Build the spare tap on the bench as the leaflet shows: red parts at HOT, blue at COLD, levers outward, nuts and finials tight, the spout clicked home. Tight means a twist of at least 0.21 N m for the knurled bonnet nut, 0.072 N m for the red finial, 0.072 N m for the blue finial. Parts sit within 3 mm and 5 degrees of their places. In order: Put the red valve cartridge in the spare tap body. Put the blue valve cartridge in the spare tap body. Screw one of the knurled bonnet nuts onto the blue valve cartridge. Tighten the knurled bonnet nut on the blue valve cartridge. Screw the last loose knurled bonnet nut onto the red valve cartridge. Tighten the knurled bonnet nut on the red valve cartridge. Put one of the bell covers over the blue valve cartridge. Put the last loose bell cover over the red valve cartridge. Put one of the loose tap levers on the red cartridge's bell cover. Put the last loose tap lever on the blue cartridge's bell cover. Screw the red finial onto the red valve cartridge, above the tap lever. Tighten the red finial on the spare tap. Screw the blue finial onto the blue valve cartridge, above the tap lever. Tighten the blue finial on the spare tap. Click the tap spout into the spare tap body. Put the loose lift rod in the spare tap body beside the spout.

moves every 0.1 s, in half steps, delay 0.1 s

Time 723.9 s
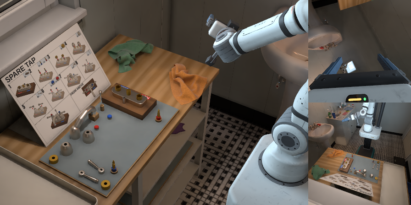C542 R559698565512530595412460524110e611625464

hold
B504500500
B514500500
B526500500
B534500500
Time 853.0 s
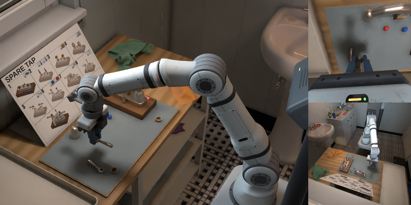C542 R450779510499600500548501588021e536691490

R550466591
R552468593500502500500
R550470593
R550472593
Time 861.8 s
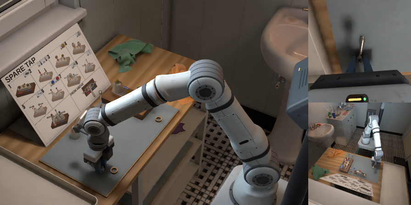C542 R454797490500600499549501587020e535692485

R507428580500492500500
R508436594502492500500
R509446604502492498500
R511452608500494500500
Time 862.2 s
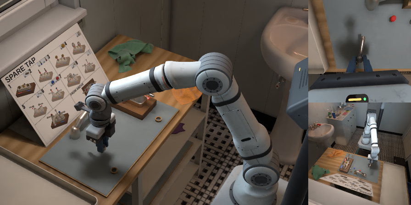C542 R455783505499600499544501590020e540689489

R509460610500494500500
R509462610502492500500
R509466612502492500500
R511468612502492500500
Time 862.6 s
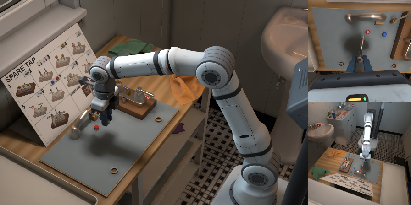C542 R457774528500600499539501592020e542689497

R511472614500492500500
R509474614500492500500
R509478616502494500500
R509482616502494500500
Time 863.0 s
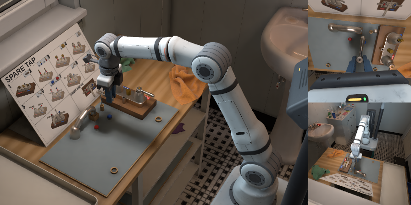C542 R460768552500600498534502594020e540693507

R509488614502492500500
R509496612500492500500
R508508594500494500500
R507520572502496500500
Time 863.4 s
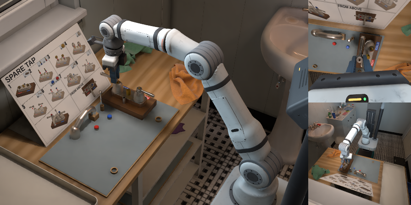C542 R462766575500600499529501596020e536700520

R505526540
R501524514502498502500
R500516502
hold
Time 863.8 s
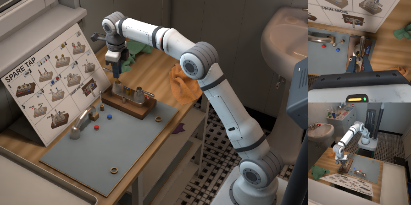C542 R463771585500600500527501596020e534705525

hold
hold
R500500498
R498504496
R498506496500502498500
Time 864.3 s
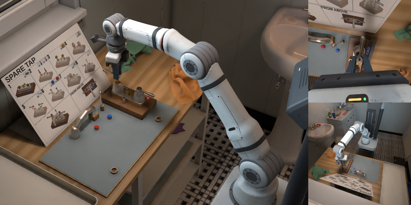C542 R463771585499600500527501596020e534705525

R500508498
R500510500500500500500
R500510500
R500508500
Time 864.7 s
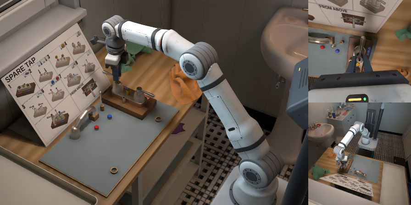C542 R462774585500600500527500596020e534705525

R500508500
R500510500
R500510500
R502510500
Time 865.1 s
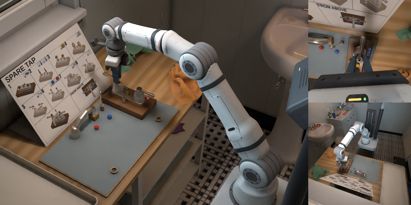C542 R462776585500600500527500596020e533705526

R500510500
R500510500
R500508500
R500506500
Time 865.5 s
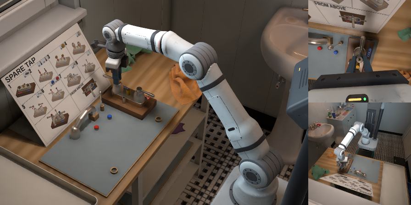C542 R462778585500600500527500596020e533706526

R500504500
hold
hold
R500500500
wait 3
R500500500500500500515
R500500500500500500511
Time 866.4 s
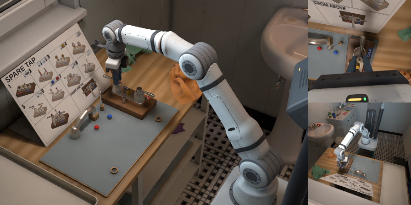C542 R462778585500600500527500596020e533706526

hold
hold
R500494500
R500478498
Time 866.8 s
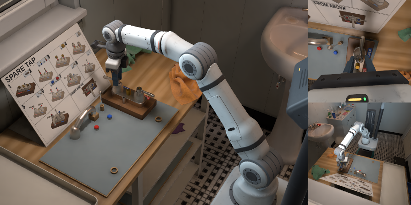C542 R462778585500600500527500596031e533706526

R495460486500500500507
R485446459
R472446432500498500500
R464452412
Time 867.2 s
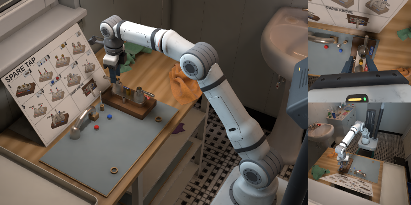C542 R460770580500600500527500596038e534704523

R462466406
R462482402500498500500
R462502404
R462526408
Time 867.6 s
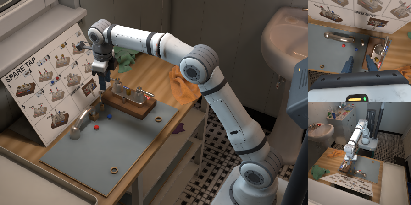C542 R452764560500600500525500597038e533700514

R467552420498498500500
R474576438
R483588457
R490590475500498500500
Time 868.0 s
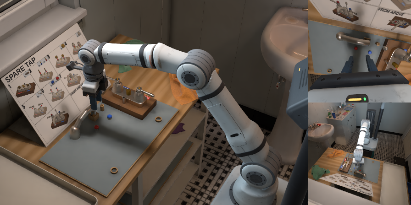C542 R446776545500600500525500597038e530699507

R495578486
R498556494
R500532498
R500512500
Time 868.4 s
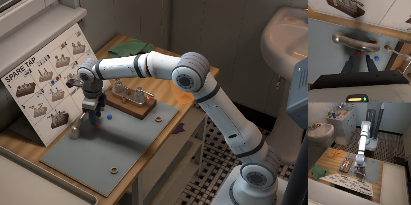C542 R445790542500600500524500597038e526702507

R500504500
hold
hold
R500506498
R498516498
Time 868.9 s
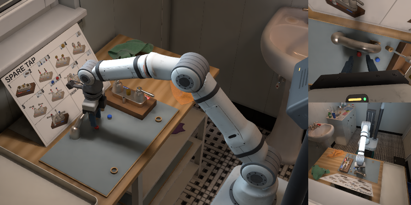C542 R445791542500600500524500597038e526702507

R498526498498498502500
R498534498
R500532498
R500528498
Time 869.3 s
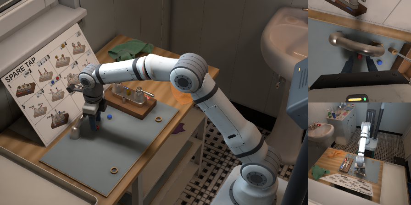C542 R444796542499600499523501597038e525704508

R500518500
R500510500
R500504500
hold
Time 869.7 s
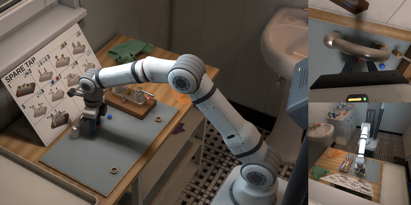C542 R444801542499600499523501597038e523705508

R500500500500500500470
hold
hold
hold
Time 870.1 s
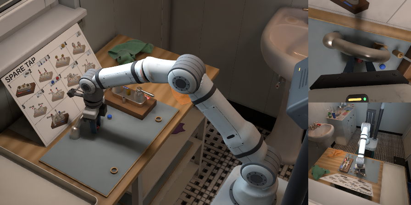C542 R444801542499600499523501597027e523705508

hold
hold
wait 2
R500484500
R502466502500496500500
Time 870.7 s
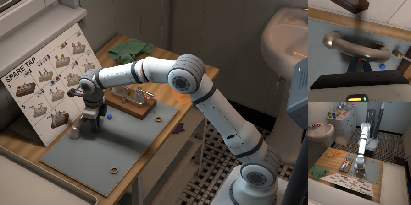C542 R444801542499600499523501597017e523705508

R504436502502490500500
R506414504500484500500
R510398507500478500500
R517394513500476500500
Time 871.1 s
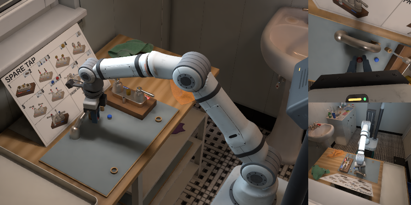C542 R445787542499600499515501599017e527701507

R523394517500478498500
R527396522500478498500
R534400528500478500500
R542404531500476500500
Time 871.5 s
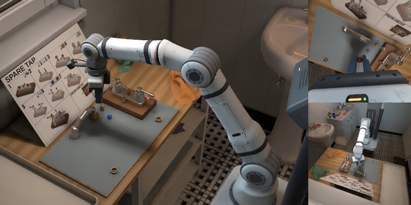C542 R450765546500600499498501600017e533697506

R550408537500476500500
R555416541500476500500
R565428548500478500500
R574444555500478498500
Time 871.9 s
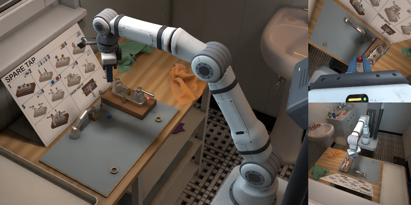C542 R460746554499600499480501598017e540692507

R578472561502478498500
R580502561502476500500
R572540554500476500500
R557570545500478498500
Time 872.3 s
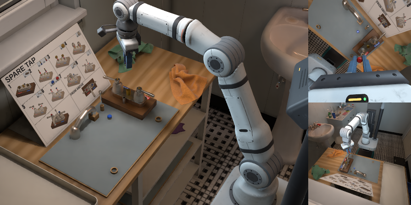C542 R477742566499600499464500593017e549689509

R536592530500478498500
R523596517502478500500
R512586507502482500500
R506572504500486500500
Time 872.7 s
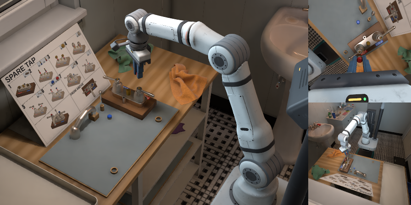C542 R484761572500600499450501587017e553688511

R502550502500492500500
R500532500
R500514498
hold
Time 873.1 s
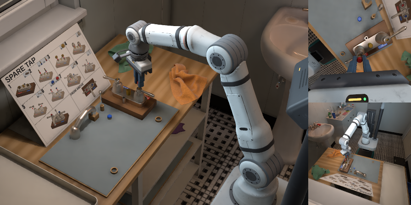C542 R484771572500600499446500584017e552689512

hold
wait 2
R498502500500498500500
R498506498
R498508498
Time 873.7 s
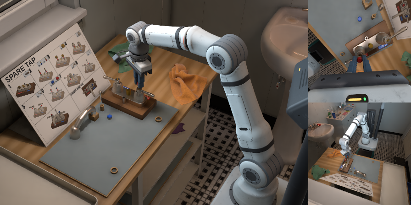C542 R484771572500600499445500584017e552689512

R500508498
R500508500
R500510500
R500510500
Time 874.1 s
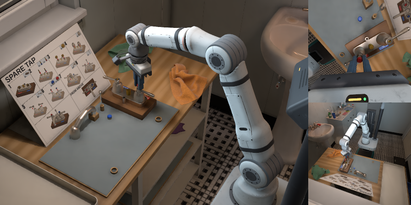C542 R484773572500600499445501584017e551689512

R500508500
R500504500
hold
hold
R500504500500542500500
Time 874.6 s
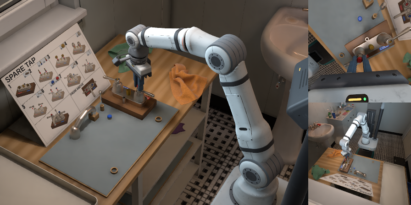C542 R484774572500600499445501584017e551689513

R500504500500586500500
R500504500500606500500
R500504500500608500500
R502504500500608500500
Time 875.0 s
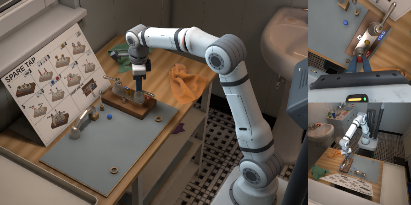C542 R484774572500600499509501600017e551689513

R502504500500608500500
R502504500498608500500
R502504498498610500500
R502504498498610500500
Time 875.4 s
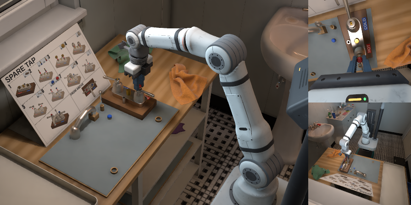C542 R484774572499600500569501572017e551689513

R502504498498608500500
R502504498498608500500
R502504498498608500500
R500504498498608500500
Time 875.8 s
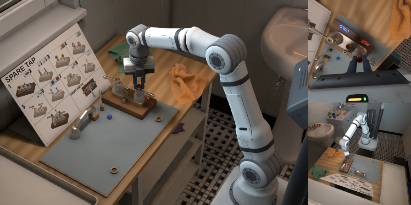C542 R484774572499600500600501503017e551689513

R500504496498608500500
R500504496498610500500
R500504496498610500500
R500504496498608500500
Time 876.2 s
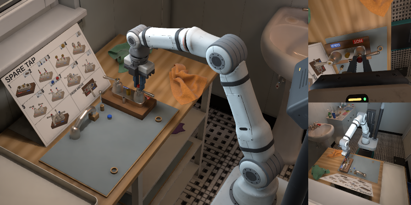C542 R485774572499600500567500426017e552689512

R500504496498608500500
R500504496498608500500
R498504498498608500500
R498504498498608500500
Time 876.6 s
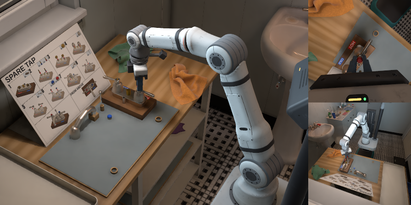C542 R485774572499600500506500400017e552689512

R498504498498602500515
R498504498498566500509
hold
R498502500500506500500
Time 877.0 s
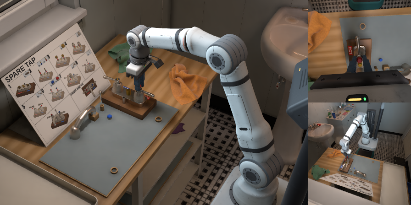C542 R484775572499600499451499413023e552689512

R500498500500494500500
R500498500500454500500
R500500500500412500500
R500500500500390500500
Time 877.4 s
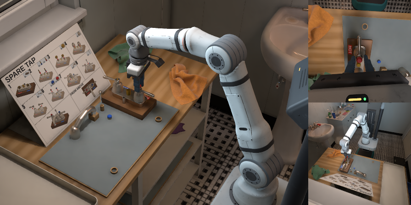C542 R484775572500600499470499405026e551689512

R500500500500386502500
R500500500500386502500
R500498500500386500500
R500498500500386500500
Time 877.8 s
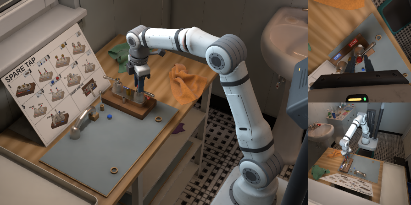C542 R484775572499600499549500413026e551689512

R500500500500386500500
R502500500500386500500
R500500500500386500500
R500500500500386502500
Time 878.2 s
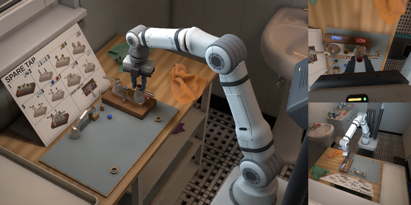C542 R484775572500600499597500476026e551689513

R500500500500386502500
R502500500502386500500
R500500500502386500500
R500500500500386500500
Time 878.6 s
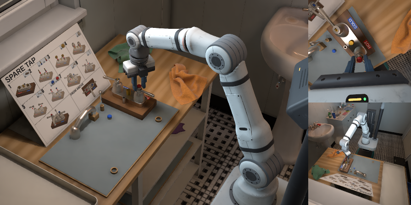C542 R484775572499600500584501555026e551689513

R500498500500386500500
R500500500500384500500
R500500500500384500500
R500500500500386500500
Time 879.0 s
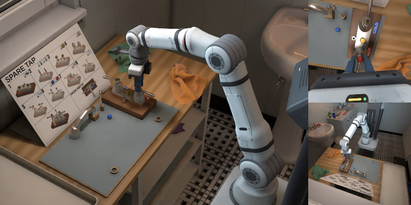C542 R484775572500600499516501599026e551689513

R500500500500386502500
R500498500500386502500
R502498500502386500500
R500500500502386500500
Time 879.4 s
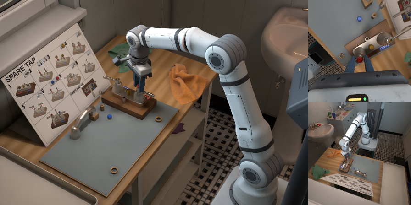C542 R484775572499600499439500579026e551689513

R500500498500394500500
R500500500500432500500
R500500500500472500500
hold
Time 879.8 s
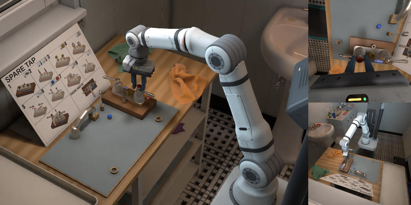C542 R484775572500600499404500530026e551689513

hold
R502500500500456502500
R502498500500410502500
R500498500500388500500
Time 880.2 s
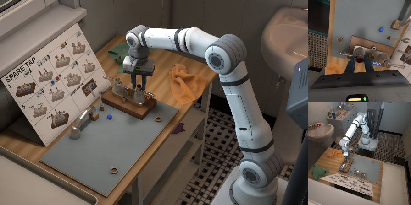C542 R484775572499600499400499508026e551689513

R498500500502394500500
R500500500500430500500
hold
hold
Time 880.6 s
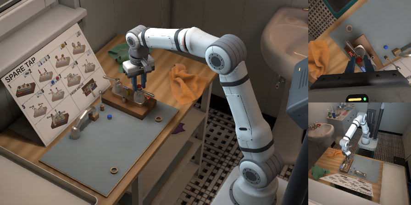C542 R484775572500600499414499450026e551689513

R500502500500500500485
hold
R500500500
hold
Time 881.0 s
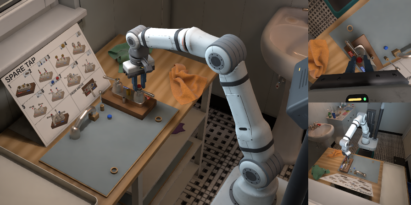C542 R484775572500600499414499449018e551689513

hold
hold
R500498500500508500492
R500498500500546500500
R500498500500588500500
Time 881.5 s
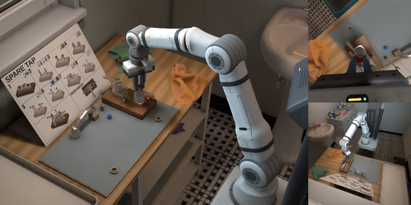C542 R484775572499600499413499451017e551689513

R500498500500610498500
R500498500500614498500
R500498502502614498500
R502498502500616498500
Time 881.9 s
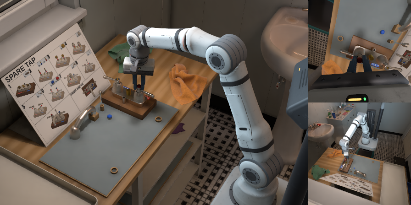C542 R484775572498600499402499519017e551689513

R502498502500616496500
R502498500498614496500
R502498498498614498500
R502498498498616498500
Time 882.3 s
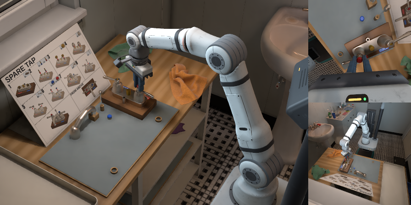C542 R484775572499600500456499590018e552689512

R502498498496616498500
R500498498496614500500
R500498498498614500500
R500498498498614500500
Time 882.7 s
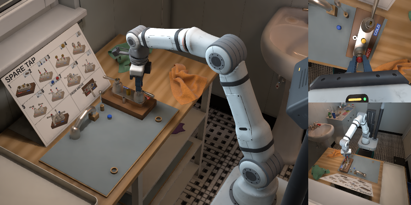C542 R484775572500600500526500596018e551689512

R500500498498616500494
R500498498498616502500
R500498498498614502493
R500498498498614500500
